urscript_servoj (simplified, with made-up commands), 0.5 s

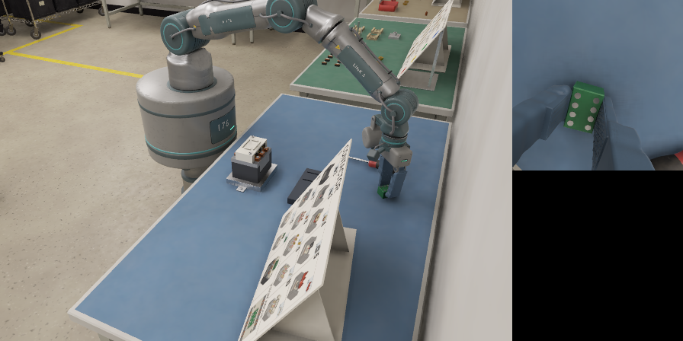R joints 2 67 60 0 52 -50, 748 -30 19, 1 0 -100, -75 67 -1, 29. Torso joints 270. Base. Camera 954 -1009 732, -45 69 -57, 84 54 -2
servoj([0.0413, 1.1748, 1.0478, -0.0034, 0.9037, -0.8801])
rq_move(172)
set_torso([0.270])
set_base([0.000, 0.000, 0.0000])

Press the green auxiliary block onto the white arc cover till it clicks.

servoj([0.0467, 1.1291, 1.1106, -0.0036, 0.8886, -0.8286])
rq_move(255)
set_base([0.000, 0.000, 0.0001])
